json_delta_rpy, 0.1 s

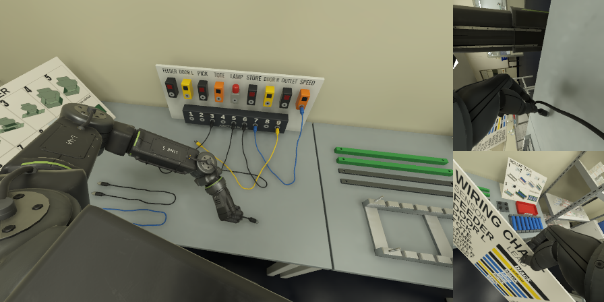R 288 -727 1273, -16 11 -98, 83 -52 -19, 0, tips 12 34 104, 17 44 105, 3 43 104, -11 40 102, -23 41 92. L 317 65 906, 23 -69 -68, 94 33 -2, 0, tips 13 -33 106, 15 -45 106, 5 -38 56, -9 -35 50, -18 -34 45. Base. Head 23 54. Camera 120 26 1533, 53 23 -81, 39 -92 0

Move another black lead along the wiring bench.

{"left": {"position": {"x": -1.5, "y": 1.4, "z": -8.8}}}
